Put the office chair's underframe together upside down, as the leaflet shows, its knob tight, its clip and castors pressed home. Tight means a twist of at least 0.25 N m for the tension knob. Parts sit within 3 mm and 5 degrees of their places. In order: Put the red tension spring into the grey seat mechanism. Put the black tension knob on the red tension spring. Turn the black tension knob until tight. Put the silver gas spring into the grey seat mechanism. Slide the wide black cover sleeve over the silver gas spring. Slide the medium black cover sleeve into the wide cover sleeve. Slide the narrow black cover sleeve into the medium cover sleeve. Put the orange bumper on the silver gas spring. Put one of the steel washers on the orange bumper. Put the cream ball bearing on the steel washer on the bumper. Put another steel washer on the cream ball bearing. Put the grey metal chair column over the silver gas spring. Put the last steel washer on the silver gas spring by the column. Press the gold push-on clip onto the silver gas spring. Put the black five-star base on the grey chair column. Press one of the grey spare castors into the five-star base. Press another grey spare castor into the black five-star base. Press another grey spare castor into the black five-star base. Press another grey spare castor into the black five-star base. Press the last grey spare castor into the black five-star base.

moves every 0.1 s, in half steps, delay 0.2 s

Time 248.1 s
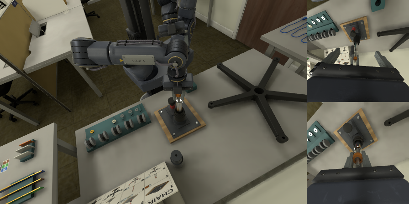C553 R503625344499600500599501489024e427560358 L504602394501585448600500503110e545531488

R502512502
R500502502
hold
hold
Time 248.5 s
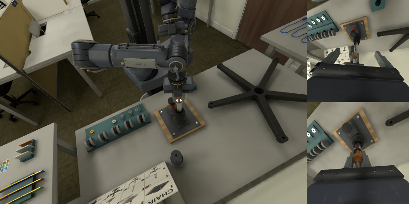C553 R503628345499600500599501489023e427561358 L504602394501585448600500503110e545531488

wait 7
R500498502500500500519
hold
hold
hold
hold
hold
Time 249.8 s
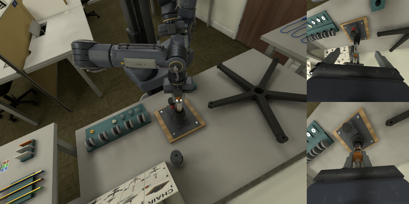C553 R503628344499600500599501489040e427561358 L504602394501585448600500503110e545531488

R500500502
hold
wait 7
R500476502e497498504
R500452502
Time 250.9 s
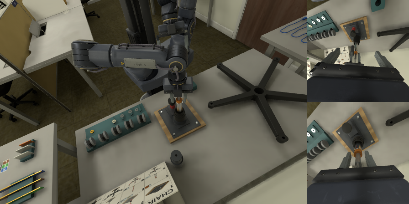C553 R503629344499600500599501489042e427561358 L504602394501585448600500503110e545531488

R498428502
R493416505e496474524
R473418505500496500500
R450434505500492500503
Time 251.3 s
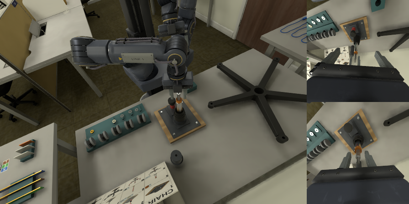C553 R503617344499600500599501489042e426557362 L504602394501585448600500503110e545531488

R425460509500488500500e440476552
R410484512500486500500
R404496511500484500500e430480571
R411498510500484502497
